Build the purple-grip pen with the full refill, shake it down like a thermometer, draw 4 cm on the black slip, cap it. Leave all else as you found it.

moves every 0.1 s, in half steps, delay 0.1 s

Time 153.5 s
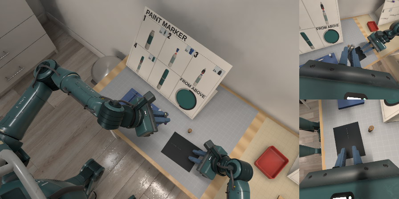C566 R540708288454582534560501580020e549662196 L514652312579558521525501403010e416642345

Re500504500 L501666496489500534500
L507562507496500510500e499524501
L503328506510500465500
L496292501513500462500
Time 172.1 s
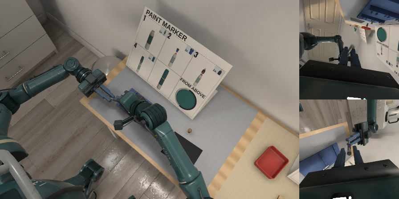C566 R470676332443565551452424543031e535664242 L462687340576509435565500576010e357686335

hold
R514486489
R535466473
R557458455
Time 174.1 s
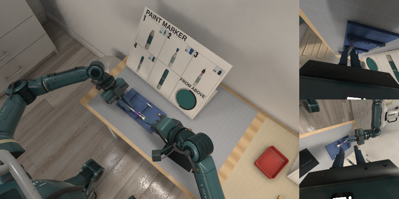C566 R498669308443565550452424543031e547663215 L478712339556568453565500576010e375681343

hold
L500502500
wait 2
L500502500
L501506499
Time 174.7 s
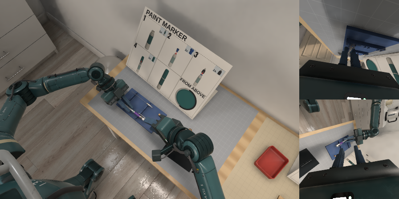C566 R498669308443565550452424543031e547663215 L478713338556568453565500576010e375681343

L501510499
L501512499
L501510499
L500498500
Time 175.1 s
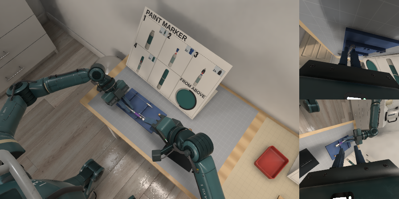C566 R498669308443565550452424543031e547663215 L478715338556568453565499576010e376682343

hold
hold
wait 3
L500500500500500500516
hold
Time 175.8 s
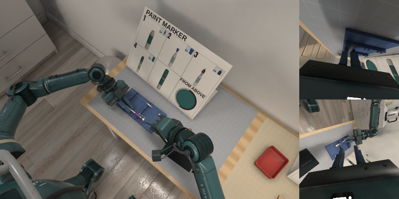C566 R498669308443565550452424543031e547663215 L478714338556568453565500576010e376682343

hold
hold
L500498500
L499482499
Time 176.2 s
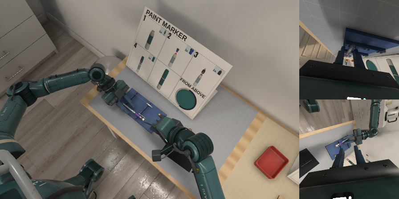C566 R498669308443565550452424543031e547663215 L478714338556568453565500576026e376682343

L499462499
L494440503
L486428506
L480420514
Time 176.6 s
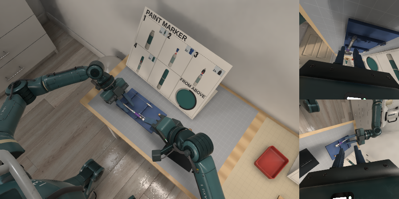C566 R498669308443565550452424543031e547663215 L478705339556568453565499576026e375678345

L477422517
L477430520
L480442517
L487464513
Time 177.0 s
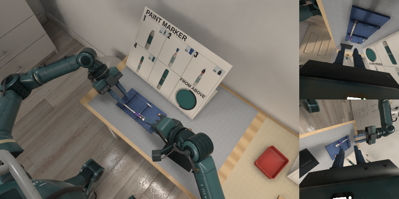C566 R498669308443565550452424543031e547663215 L473690342556568453565499576026e373672347

hold
hold
hold
L500500500
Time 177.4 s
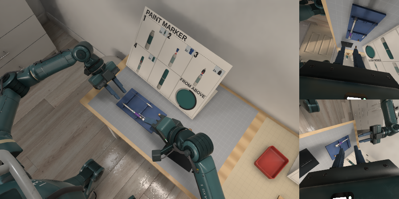C566 R498669308443565550452424543031e547663215 L472687343556568453565500576026e373671347

hold
hold
hold
hold
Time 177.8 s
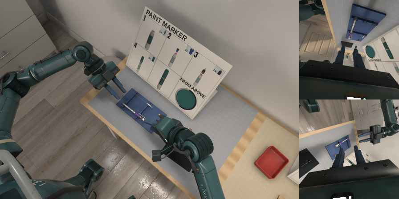C566 R498669308443565550452424543031e547663215 L472687343556568453565500576026e373671347

hold
hold
hold
hold
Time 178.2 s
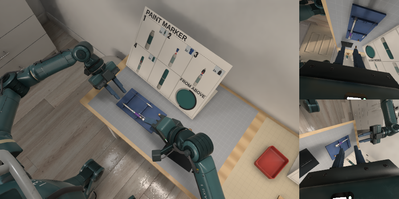C566 R498669308443565550452424543031e547663215 L472687343556568453565500576026e373671347

done
